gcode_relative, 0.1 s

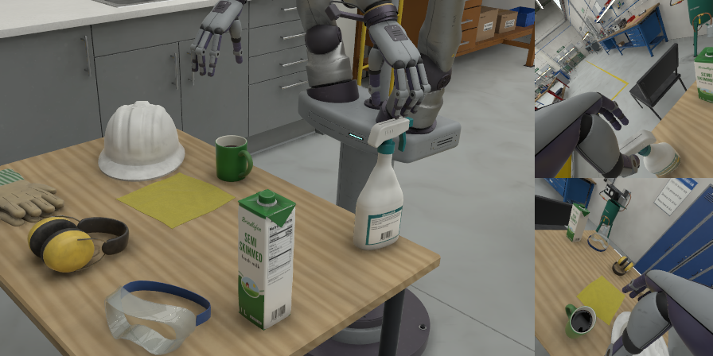R 526 0 277, 0 0 -100, 94 33 0, 106, tips 16 -12 136, 28 115 137, 5 116 138, -18 116 134. L 464 477 303, -1 0 -100, -14 -99 0, 54, tips 16 -17 136, 26 -87 138, 5 -87 137, -15 -88 134. Camera 1331 1250 699, -54 -72 -44, -80 60 2

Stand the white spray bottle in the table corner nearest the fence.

T2 G91 G1 X0.8 Y-0.2 Z-0.6 A0.0 B0.0 C0.0 S54.7
